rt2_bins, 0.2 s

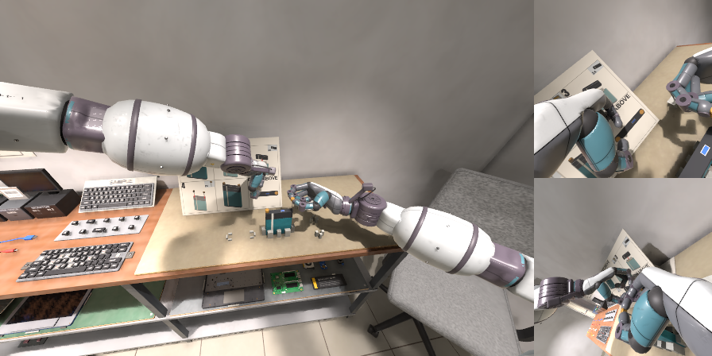R 589 -206 173, -12 99 0, 99 12 -10, 0, tips 25 44 133, 27 70 135, 9 55 79. L 711 -124 132, 0 0 -100, -88 48 0, 13, tips 24 -34 133, 26 -82 135, 9 -54 93. Camera 203 -23 588, 77 -21 -61, -26 -97 0

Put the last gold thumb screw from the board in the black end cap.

0 127 129 128 130 130 128 255 128 128 128 128 128 128 128 128 128 128 128 128 128 128 128 227 128 128 128 128 128 128 128 128 128
